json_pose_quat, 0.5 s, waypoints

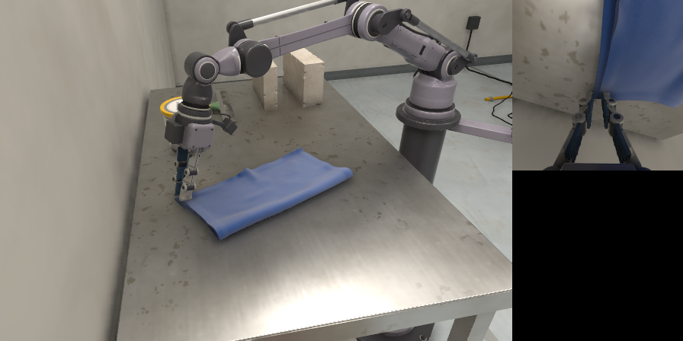R 675 -297 26, 29 -8 -95, 29 96 0, 14. Camera 1103 192 460, -69 -50 -53, -57 82 -3
{"arm": {"position": [0.675, -0.297, 0.026], "rotation": [0.152, 0.144, 0.978, -0.021], "gripper": 0.014}}

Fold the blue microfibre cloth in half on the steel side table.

{"arm": {"position": [0.668, -0.296, 0.068]}}
